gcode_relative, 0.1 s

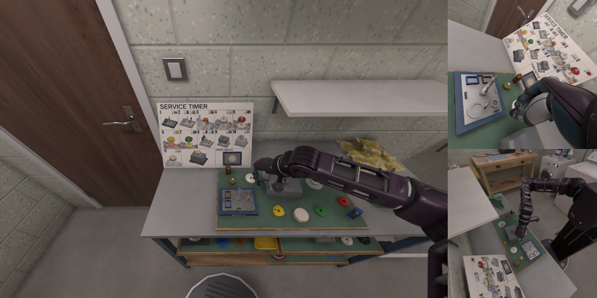R 457 -34 122, 0 -1 -100, 62 78 -1, 5, tips 13 30 104, 20 46 105, 5 49 105, -9 35 47, -18 35 43. Base. Camera 131 17 573, 70 17 -70, 23 -97 0

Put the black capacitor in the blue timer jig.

G91 G1 X-3.8 Y8.4 Z-10.7 A0.0 B0.0 C0.0 S0.0
